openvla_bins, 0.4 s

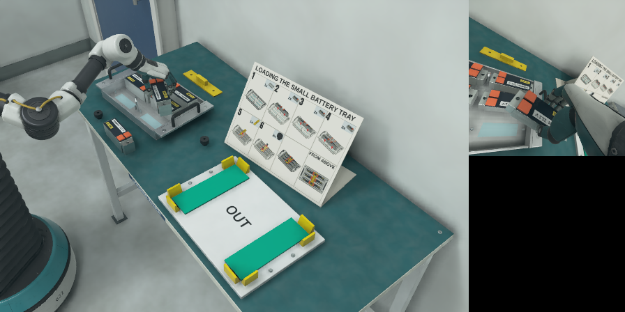R -254 -224 1576, 2 72 69, 94 -25 23, 42, tips 15 19 124, 21 76 125, 4 76 125, -12 76 122, -27 71 109. Base. Camera 1104, -1 -72 -70

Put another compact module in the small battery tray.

95 125 153 127 81 83 73 128 128 128 128 128 128 128 128 128 128 128 128 128 128 128 128 128 128
